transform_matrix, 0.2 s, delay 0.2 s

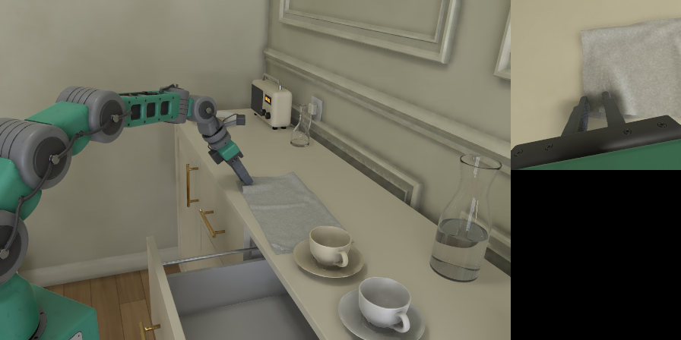R 803 -94 878, 41 -34 -84, -64 -77 0, 27. Camera -287 -602 1418, 84 37 -39, 42 -91 4
matrix: 0.647 -0.640 0.414 0.803 -0.542 -0.768 -0.341 -0.094 0.536 -0.004 -0.844 0.878; gripper: 0.027

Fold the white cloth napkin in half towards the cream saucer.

matrix: 0.650 -0.639 0.411 0.810 -0.541 -0.769 -0.340 -0.086 0.533 -0.001 -0.846 0.877
